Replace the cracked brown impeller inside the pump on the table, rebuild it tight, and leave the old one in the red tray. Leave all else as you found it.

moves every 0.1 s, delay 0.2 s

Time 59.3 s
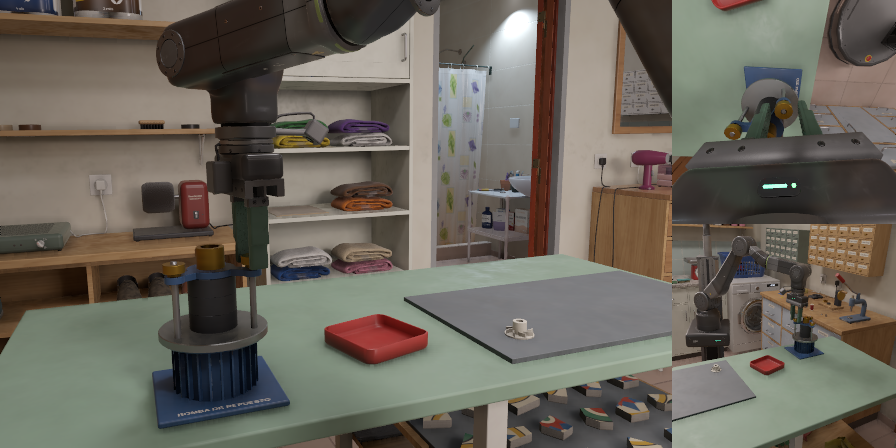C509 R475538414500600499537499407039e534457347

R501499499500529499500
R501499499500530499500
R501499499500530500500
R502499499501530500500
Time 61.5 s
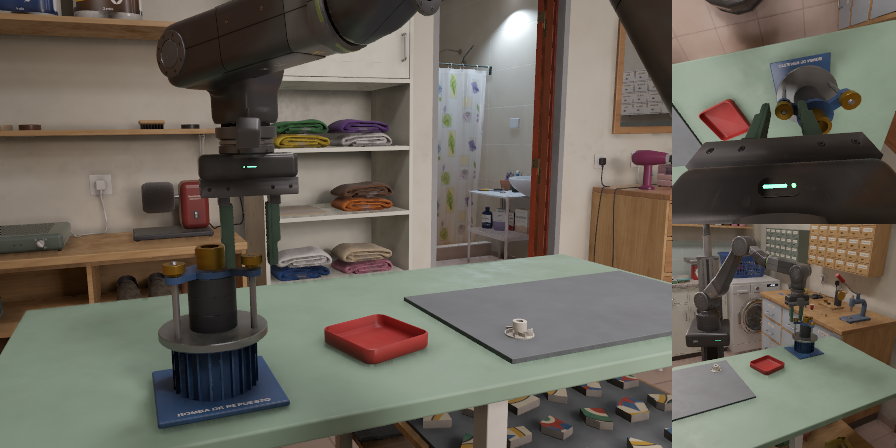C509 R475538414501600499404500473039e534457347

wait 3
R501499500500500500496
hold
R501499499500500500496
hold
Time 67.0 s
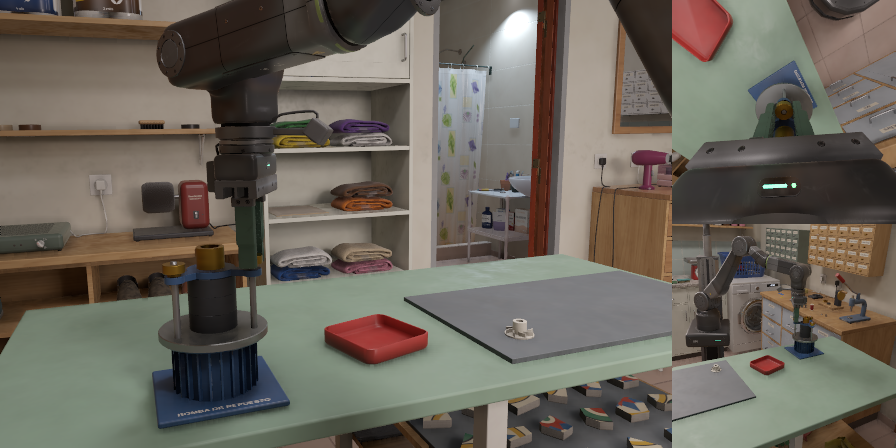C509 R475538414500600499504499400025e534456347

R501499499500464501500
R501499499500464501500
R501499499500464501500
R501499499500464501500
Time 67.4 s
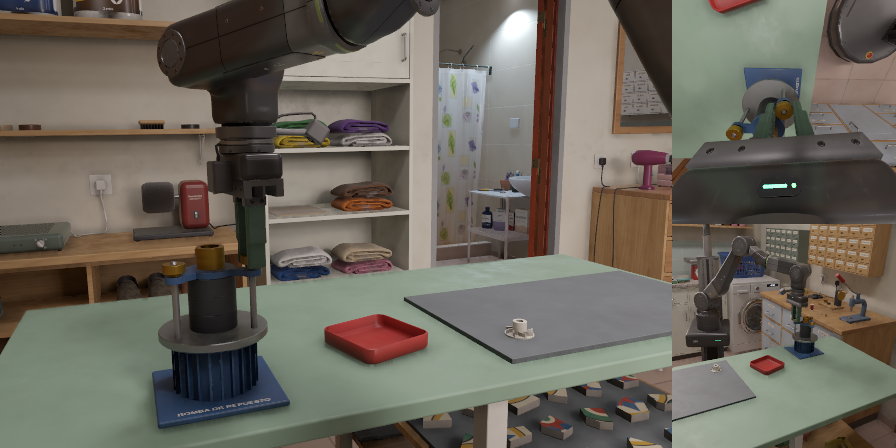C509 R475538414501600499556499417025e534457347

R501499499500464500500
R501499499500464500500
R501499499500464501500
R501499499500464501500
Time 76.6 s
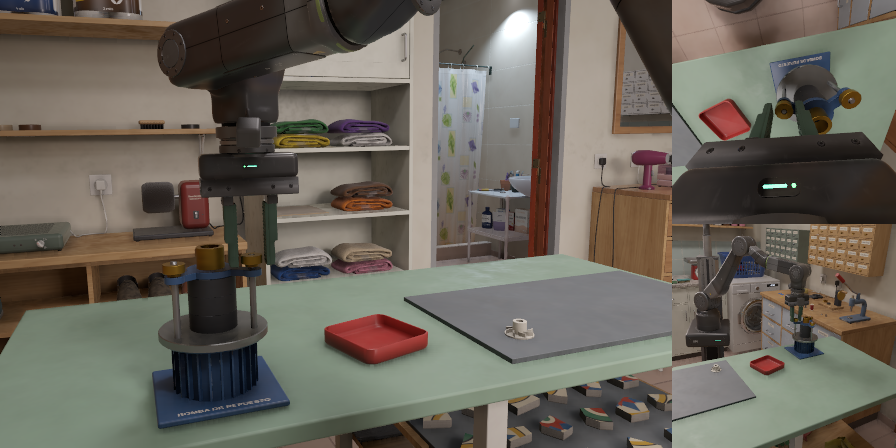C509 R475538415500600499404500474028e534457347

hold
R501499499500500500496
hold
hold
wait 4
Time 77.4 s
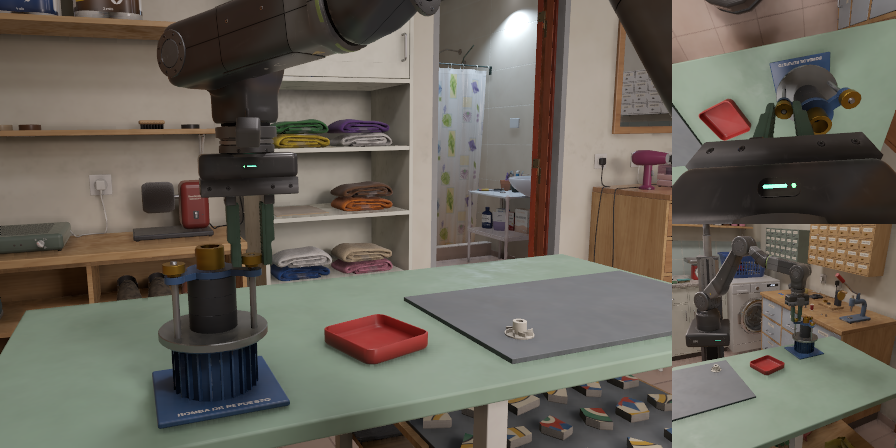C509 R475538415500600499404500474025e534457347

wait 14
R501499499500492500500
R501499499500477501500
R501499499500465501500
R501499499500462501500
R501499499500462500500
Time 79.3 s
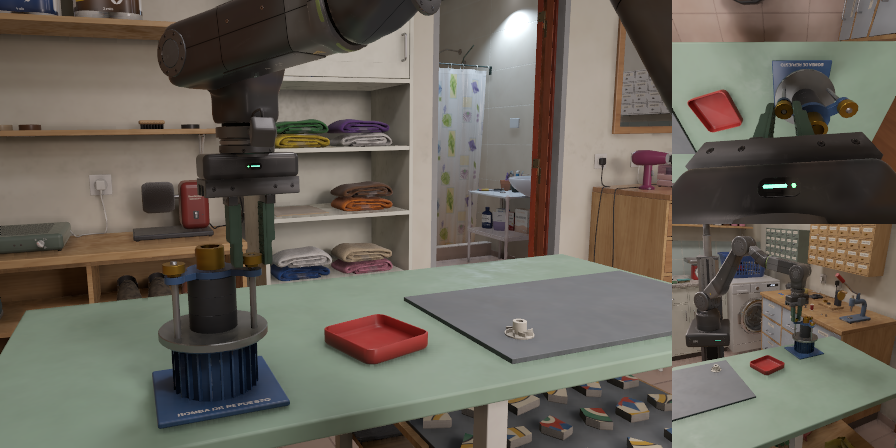C509 R475538415500600499417500445025e534456347

R501499499499461500500
R501499499499461501500
R501499499500462501500
R501499499500462501500
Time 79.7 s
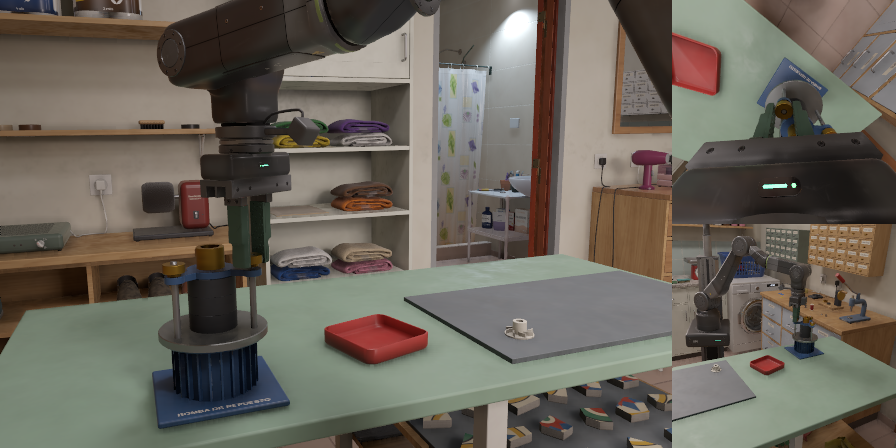C509 R474538415500600498462499407025e534457347

R501499499500461500500
R501499499500461500500
R501499499500462501500
R501499499500462501500
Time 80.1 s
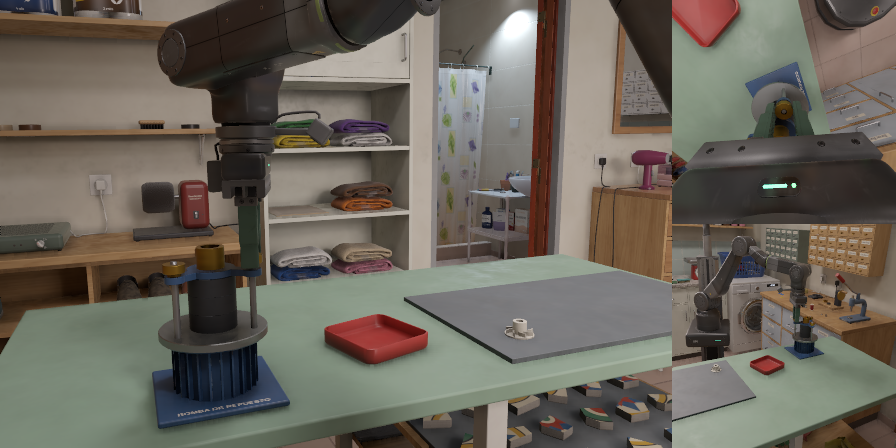C509 R474538414500600498513498401025e534457347

R501499499500461500500
R501499499500461500500
R501499499499461501500
R501499499499462501500
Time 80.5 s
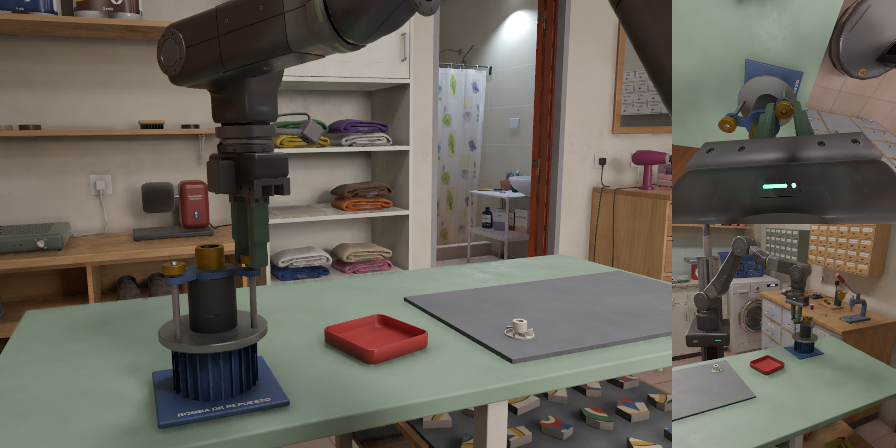C509 R475538414501600498572498431025e534457347

R501499499500462501500
R501499499500461501500
R501499499500461501500
R501499499500462501500
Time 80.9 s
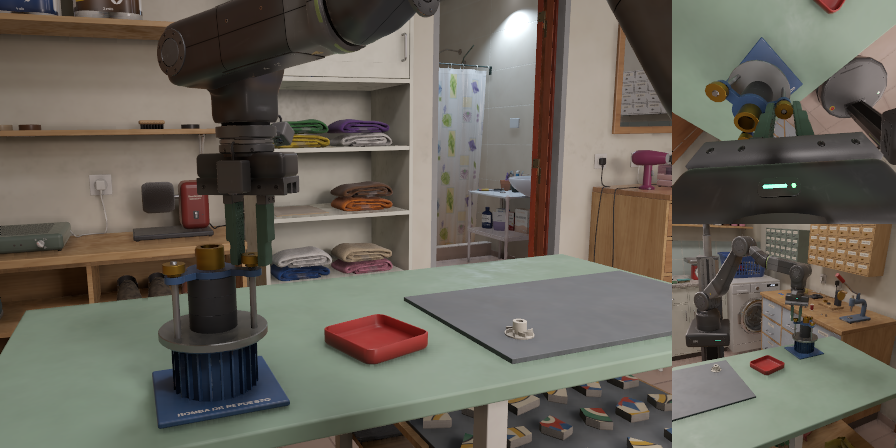C509 R475538414501600498597499476025e534457348

R501499499500469501500
R501499499500484500500
hold
hold
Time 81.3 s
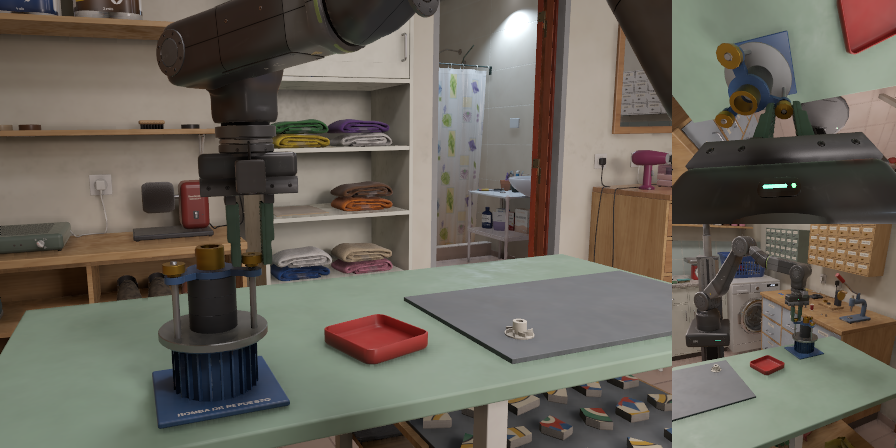C509 R475538414502600498596499527025e533457348

hold
hold
R501498499
hold
R501497499
hold
R501499499
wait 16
R501499499500500500515
hold
hold
hold
hold
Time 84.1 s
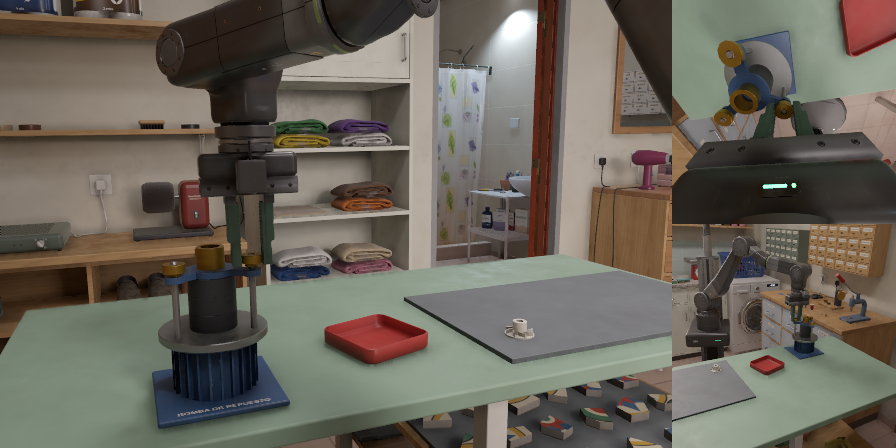C509 R475538414502600498596499527027e533457348

hold
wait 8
R501499499500505500500
R501499499500517500500
R501499499500526500500
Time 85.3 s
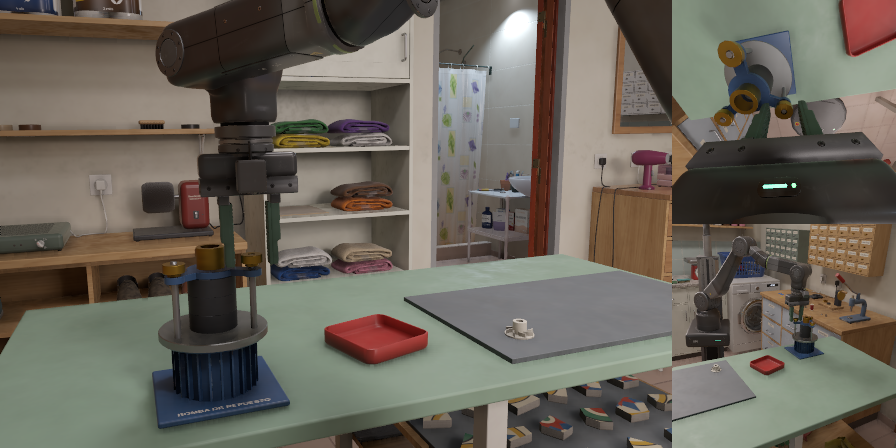C509 R475538414502600498597499526040e533457348

R501499499501529500500
R501499499501530500500
R501499499500530499500
R501499500500530499500
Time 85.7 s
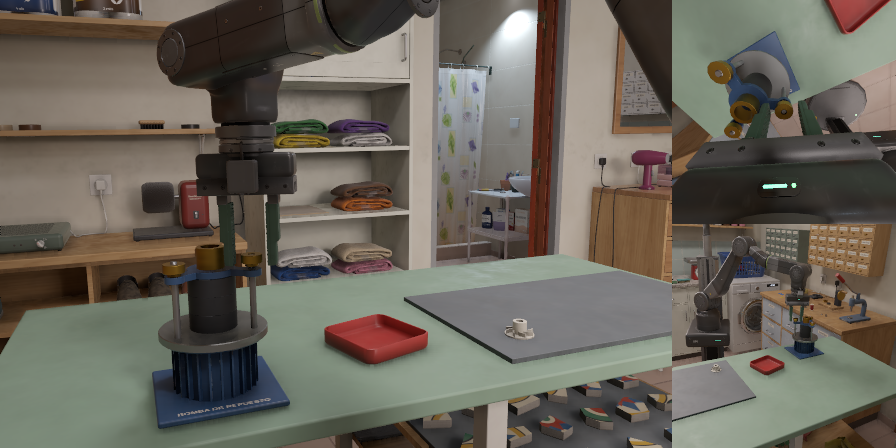C509 R475538414501600498599499487040e534457348

R501499500500530500500
R501499499500530500500
R501499499501530500500
R501499498501529500500
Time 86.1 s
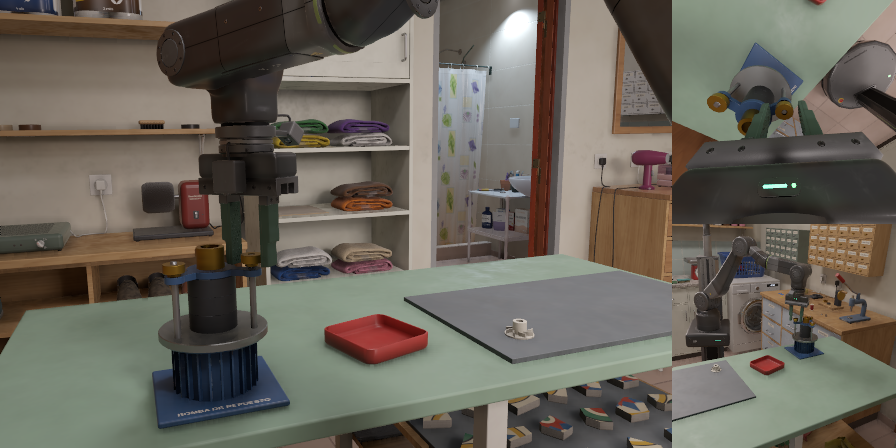C509 R475538414501600497582498443040e534457348

R501498498500529499500
R501499499500530499500
R501500499500530500500
R501499499500530500500
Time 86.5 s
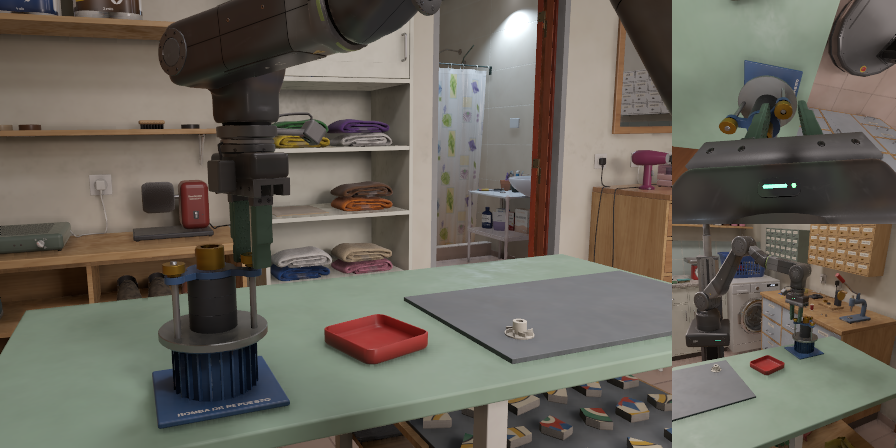C509 R475538414501600498548498413040e534457348

R501498499500530500500
R501499499500530500500
R502499500501530500500
R501499500501529499500
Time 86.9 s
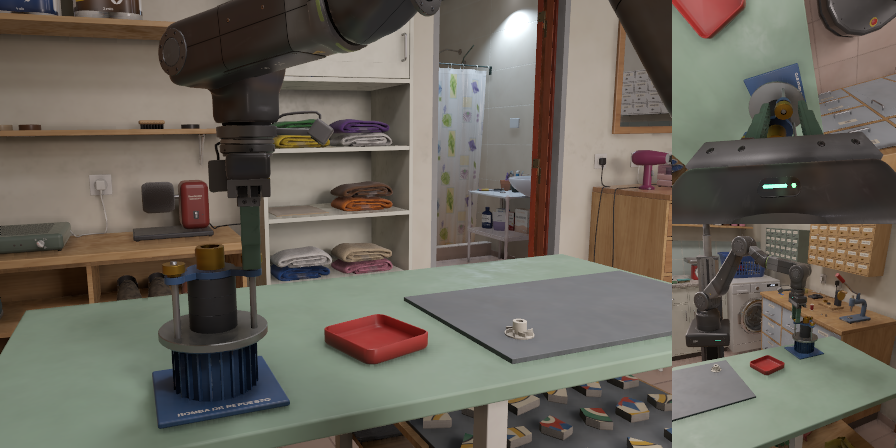C509 R474538414500600498504498400040e534457348

R501499499500529499500
R500499499500530500500
R501499499500530500500
R501499499500530500500
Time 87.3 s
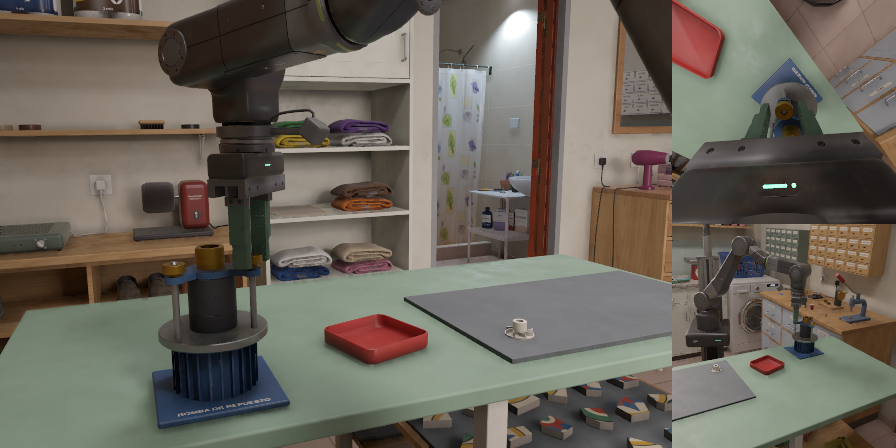C509 R475538415500600498459499409040e534457347

R501499499500530500500
R501499499500530500500
R501499499501530500500
R501499499501529499500
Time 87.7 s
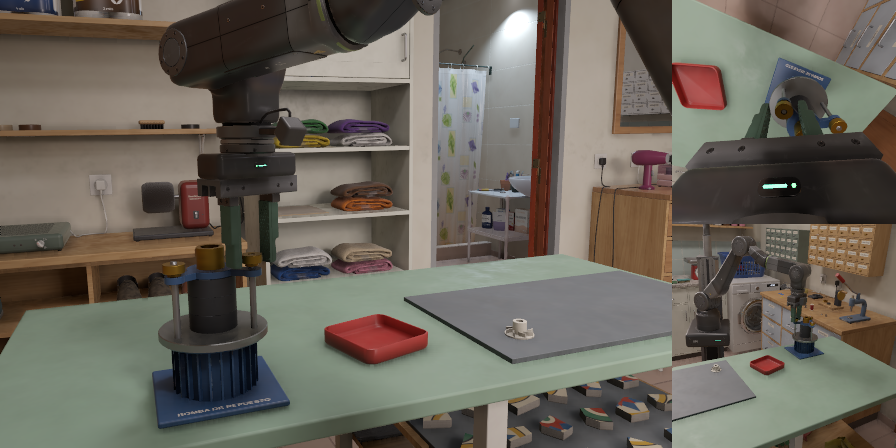C509 R475538415500600499422499437040e534456347

R501499499500525500500
R501499499500513500500
R501499499500503500500
hold
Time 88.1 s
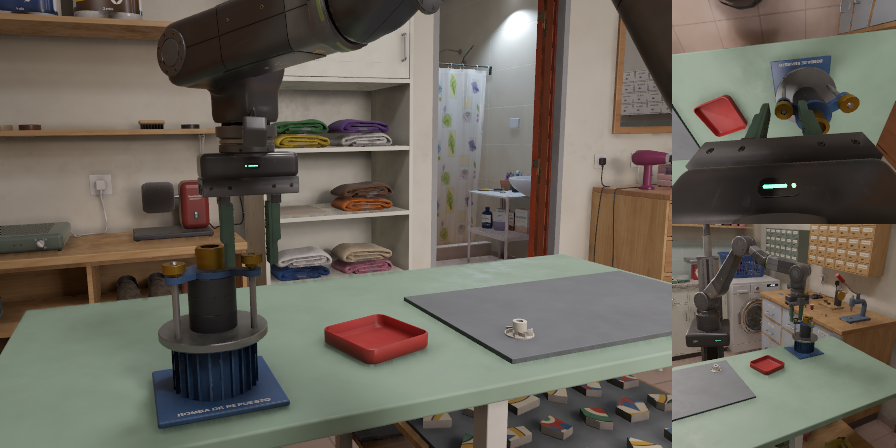C509 R475538415500600499404500473040e534456347

hold
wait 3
R501499499500500500496
hold
hold
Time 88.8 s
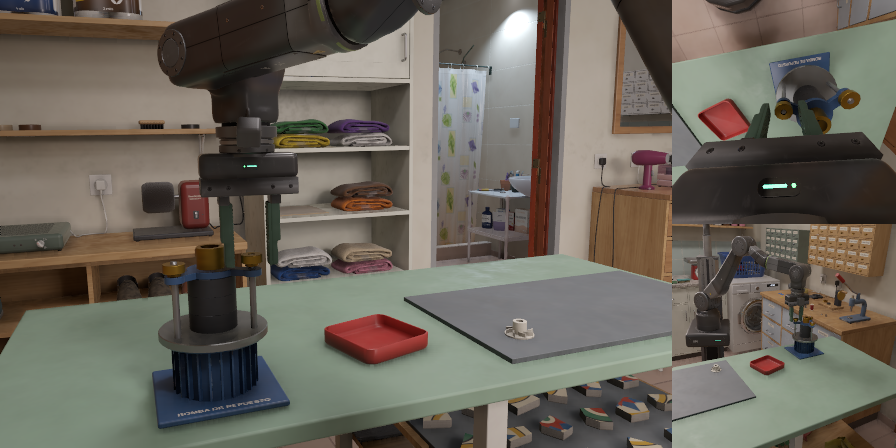C509 R475538415500600499404500473040e534456347

R502499499500500500496
hold
R501498500500500500496
hold
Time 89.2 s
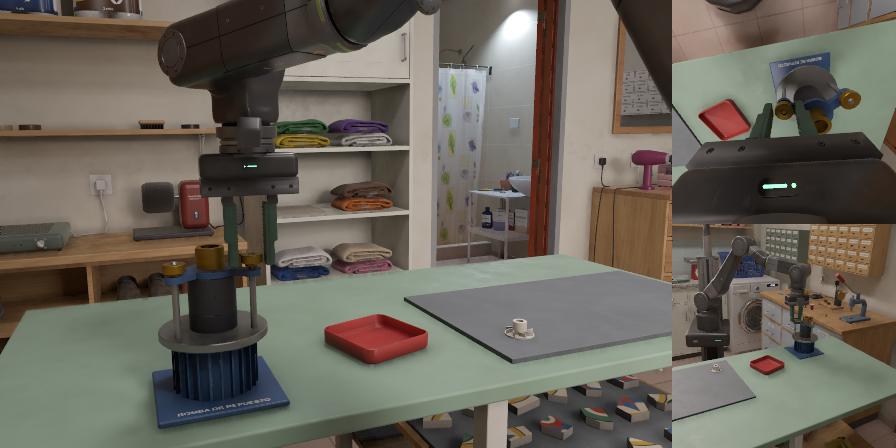C509 R475538415500600499404500473032e534456347

R501499499500500500496
hold
R501499499500500501496
hold
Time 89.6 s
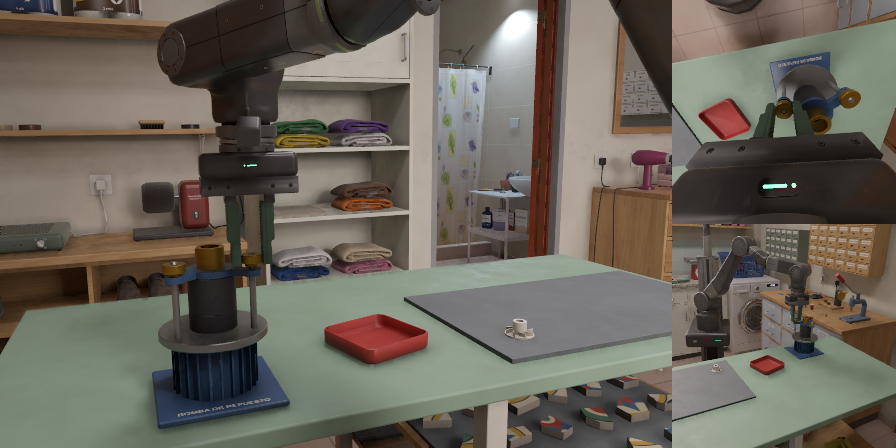C509 R475538415500600499404500473025e534457347

hold
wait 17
R501499499500494500500
R501499498500479500500
R501499498500466500500
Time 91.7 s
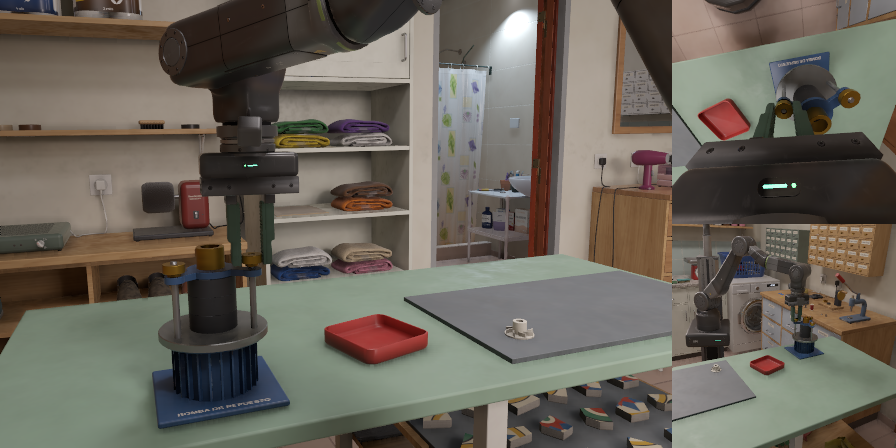C509 R475538415500600499404499473025e534456347

R501499498500462501500
R501499499500461501500
R501499499500461500500
R501499499500461500500
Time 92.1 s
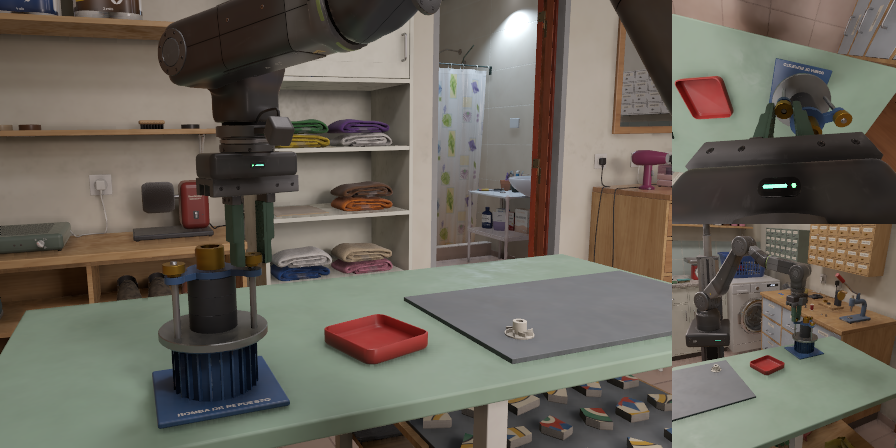C509 R474538415499600499430499429025e534456347

R501499499499462501500
R501499499499462501500
R501499499500461500500
R501499499500461500500
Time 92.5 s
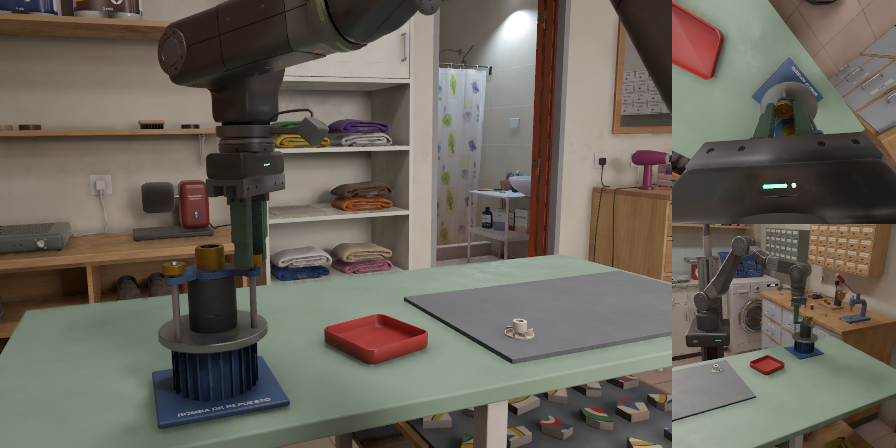C509 R474538415500600498475498403025e534457347

R501499499500462501500
R501499499500462501500
R501499499500461500500
R501499499500461500500
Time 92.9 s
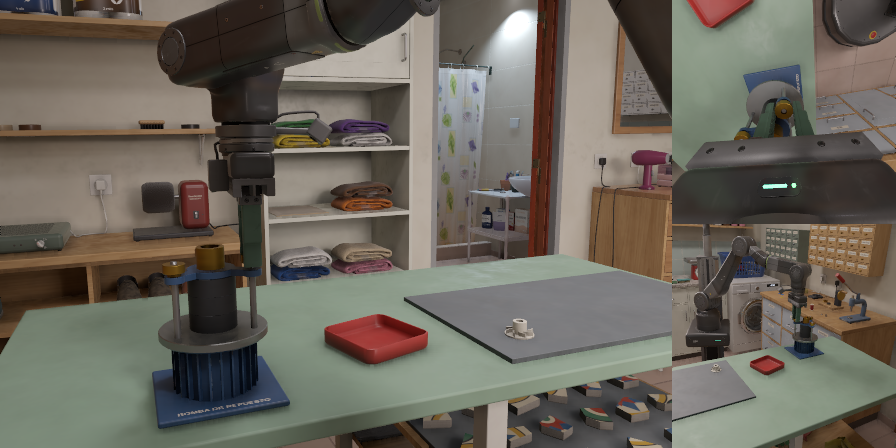C509 R474538414500600498540498409025e534457348

R501499499500462501500
R501499499499462501500
R501499499499461501500
R501499499500461501500
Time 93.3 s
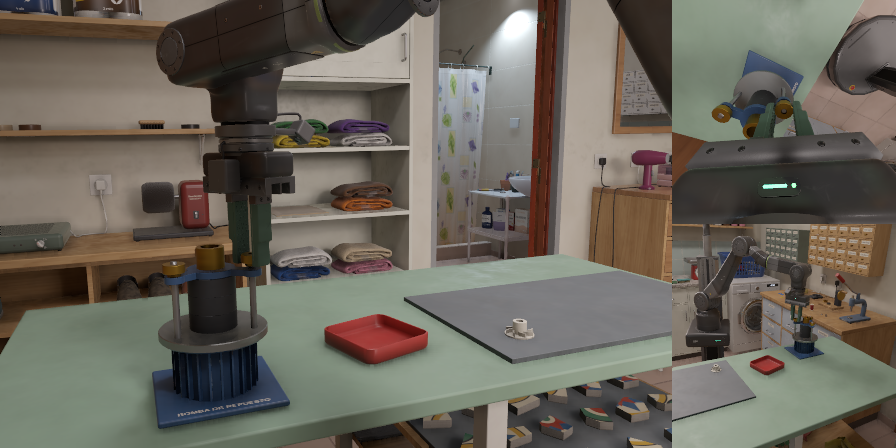C509 R475538414501600498585498447025e533457348

R501499499500462501500
R501499499500462501500
R501499499500467501500
R501499499500483501500
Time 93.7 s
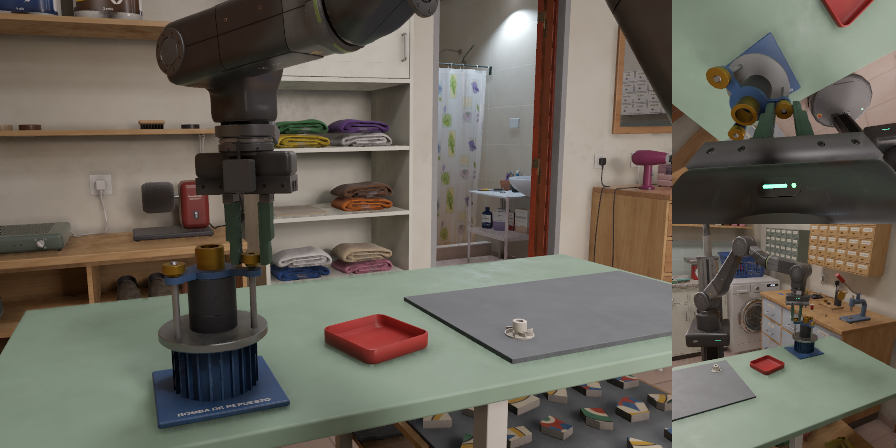C509 R475538414501600498600498497025e533457348

R501499499500495500500
hold
hold
hold
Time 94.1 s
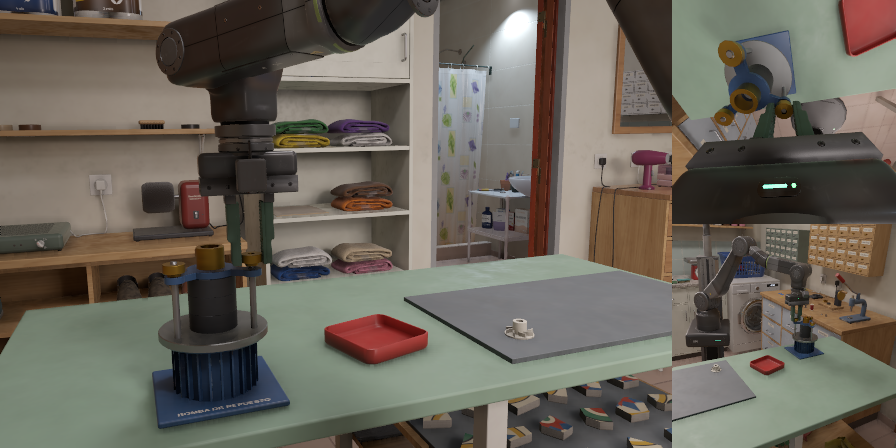C509 R475538414502600498596499527025e533457348

hold
R501498499
hold
hold
R501497499
hold
R501499499
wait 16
R501499499500500500515
hold
hold
hold
hold
hold
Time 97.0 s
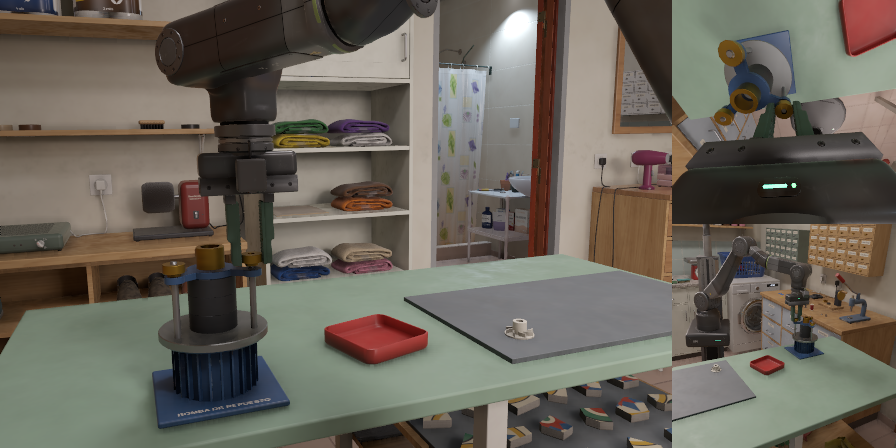C509 R475538414502600498596499527040e533457348

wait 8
R501499499500506500500
R501499499500518500500
R501499499500527500500
R501499499501530500500
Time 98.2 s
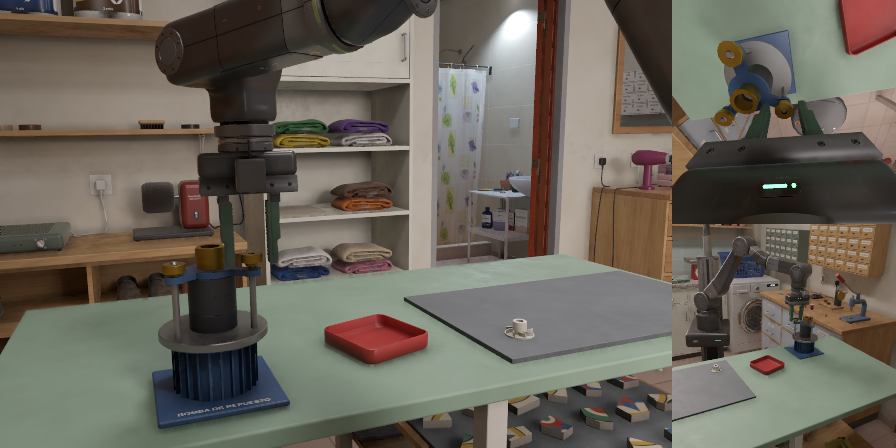C509 R475538414502600498598499520040e533457348

R501499500501530500500
R501499499500529499500
R501499499500530499500
R501499499500530500500
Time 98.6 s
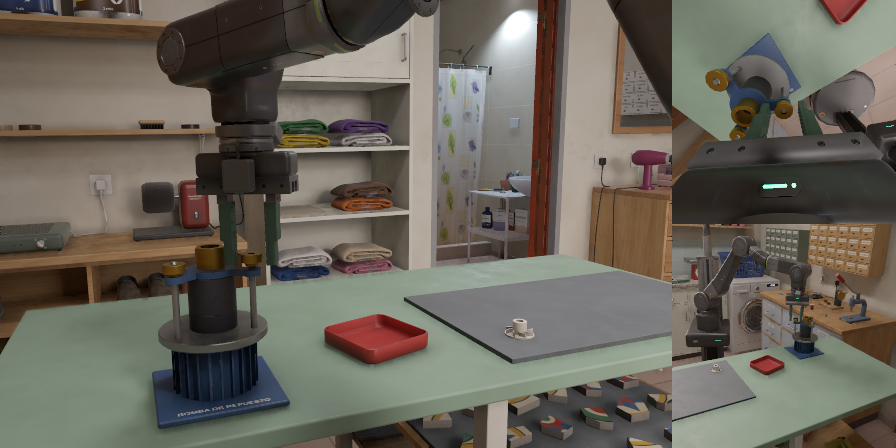C509 R475538414501600498597498474040e533457348

R501499499500530500500
R501499499501530500500
R501499499501529500500
R501498499500529500500
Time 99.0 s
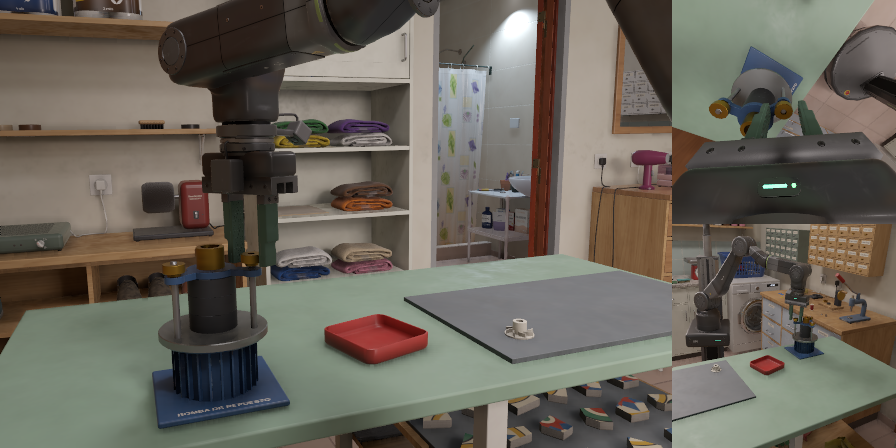C509 R475538414501600497575498433040e534457348

R501499500500530499500
R501499499500530499500
R501499499500530500500
R501499499500530500500
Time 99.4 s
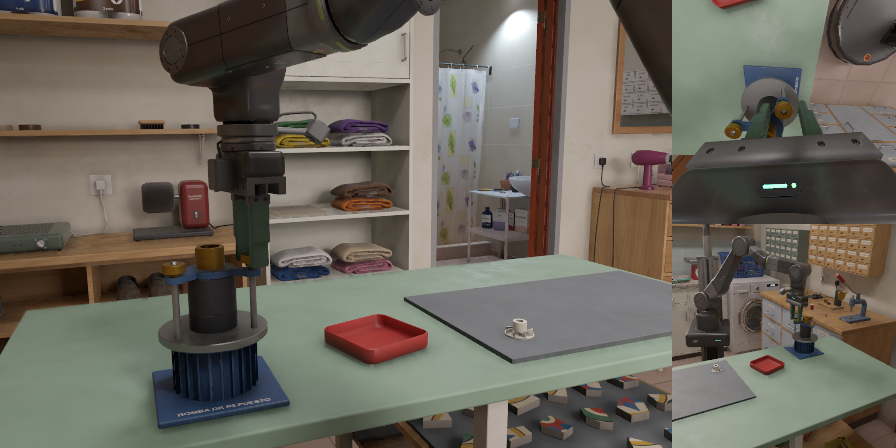C509 R475538414500600498537498407040e534457348

R501499499500530500500
R500499499501529500500
R500499499501529499500
R501499499500530499500
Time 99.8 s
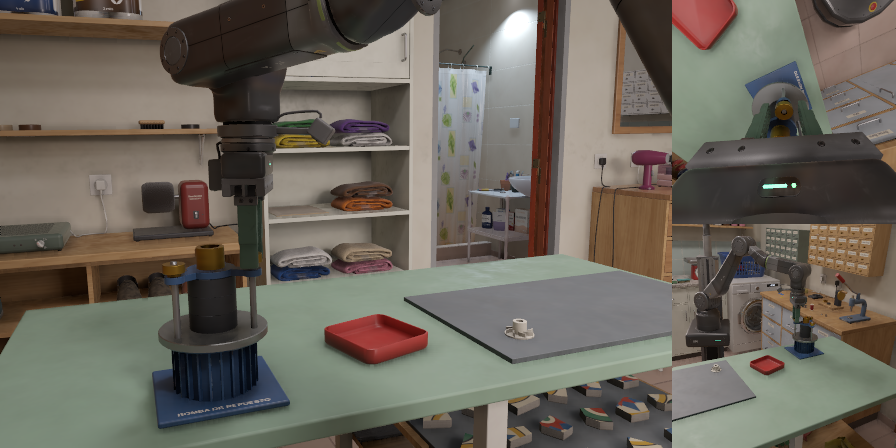C509 R475538415499600498491498400040e534456347

R501499499500530500500
R501499499500530500500
R501499499500530500500
R501499499500530500500
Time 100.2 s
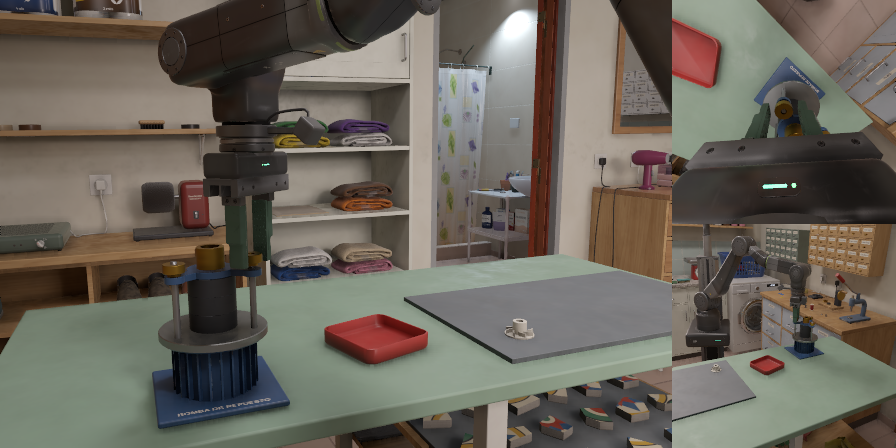C509 R474538415499600499448498415040e534456347

R502499499501530500500
R501499500501529500500
R501499500500529500500
R501499499500524500500
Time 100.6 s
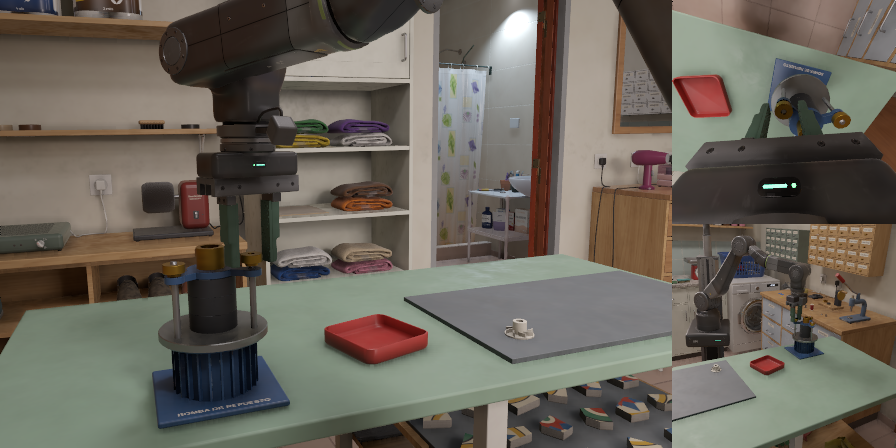C509 R475538415499600500415499447040e534456347

R501499499500512500500
hold
hold
R501499498500500500500
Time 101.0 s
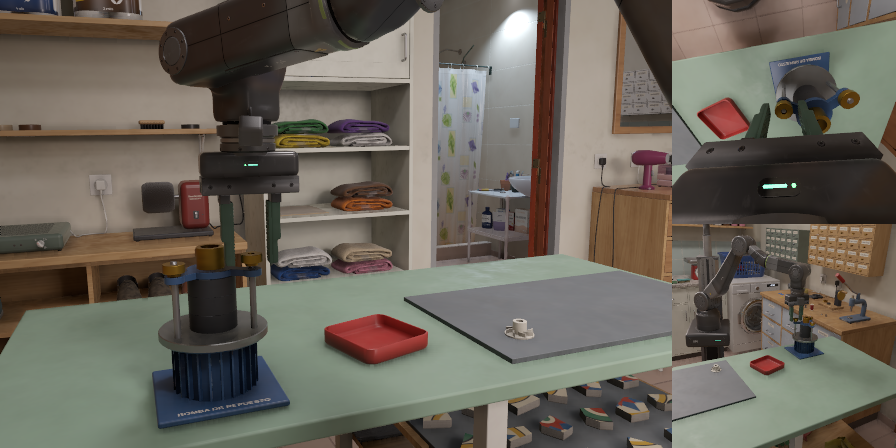C509 R475538415499600500404499473040e534456347

hold
hold
hold
R501499499500500500496
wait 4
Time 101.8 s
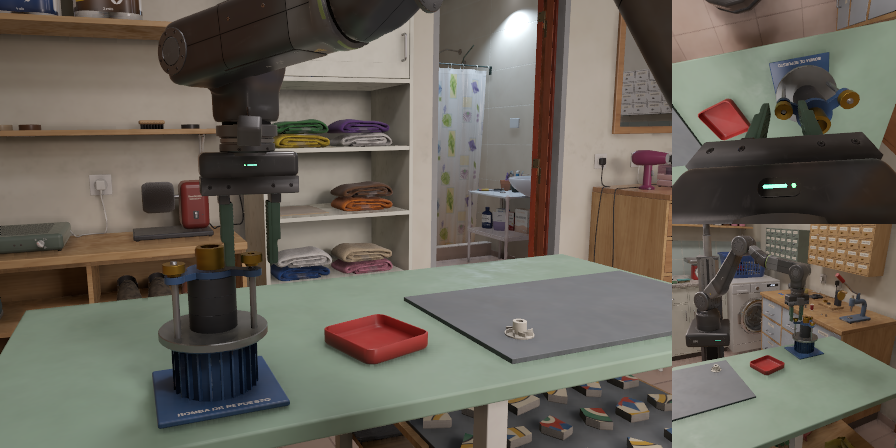C509 R475538414500600499404499473040e534456347

R501499500500500500496
hold
R501499499500500500496
hold
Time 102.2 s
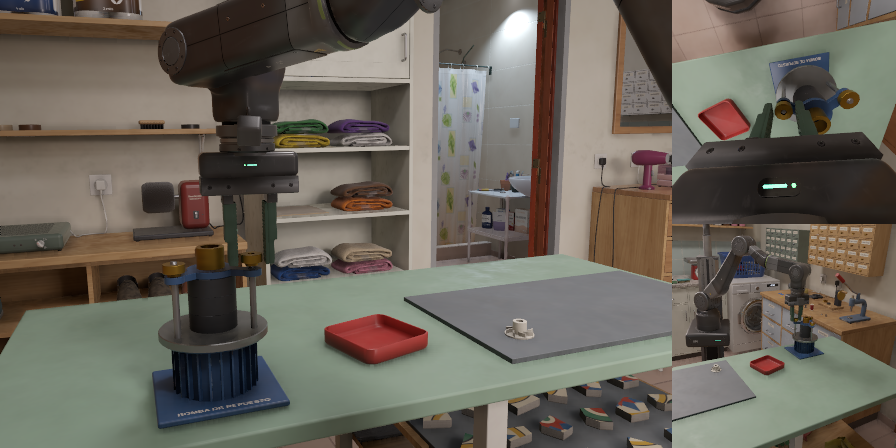C509 R475538415500600499404500473032e534456347

R501499499500500500496
R501499499
R501499499500500500496
hold
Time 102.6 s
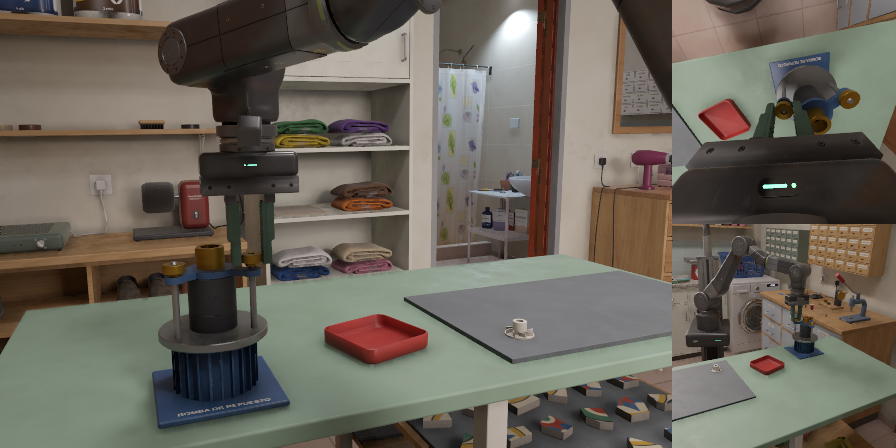C509 R475538415500600499404500473025e534456347

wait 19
R501499499500492501500
R501499499500477501500
R501499499500466501500
R501499499500462501500
R501499499500461501500
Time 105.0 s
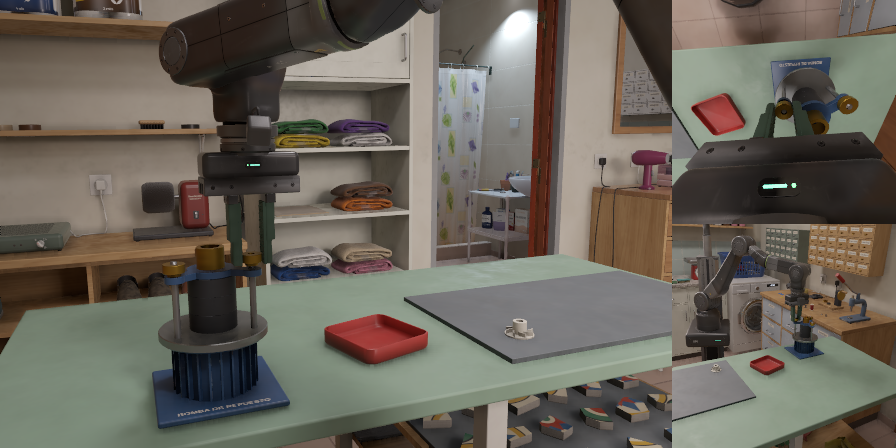C509 R475538415499600499409499458025e534456347

R501499499500461501500
R501499499500461500500
R501499499500462500500
R501499499499462501500
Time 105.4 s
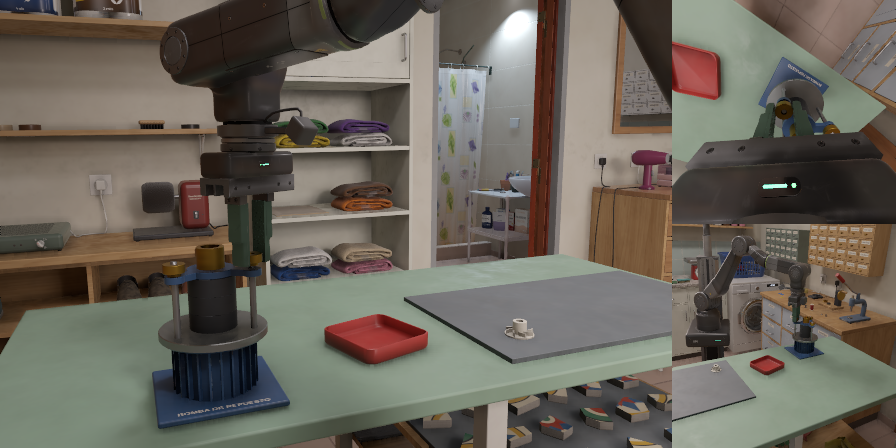C509 R475538415499600499456498410024e534456347

R501499499499461501500
R501499499500461500500
R501499499500462500500
R501499499500462501500
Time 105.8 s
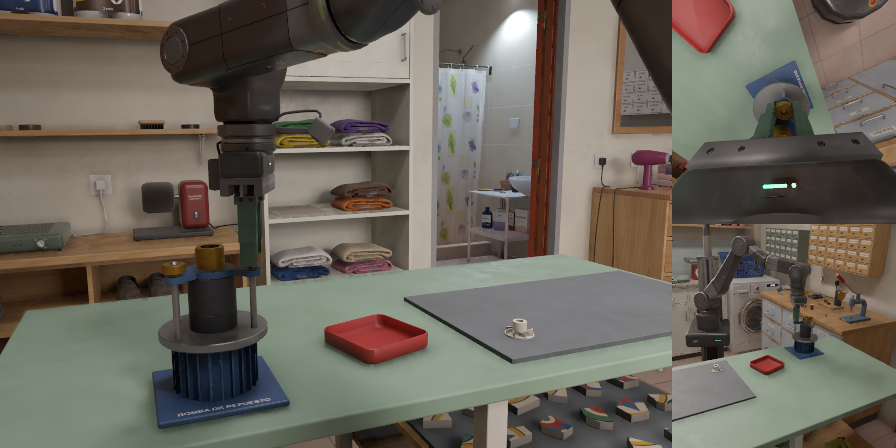C509 R475538414500600498514498401024e534457348

R501499499500461501500
R501499499500461500500
R501499499500461500500
R501499499499462501500
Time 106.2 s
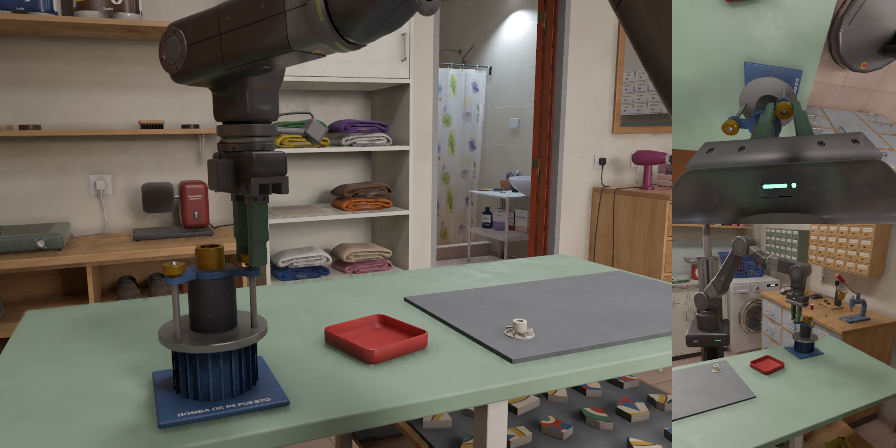C509 R475538414501600498567498426024e534457348

R501499499499462501500
R501499499500461501500
R501499499500461501500
R501499499500462501500
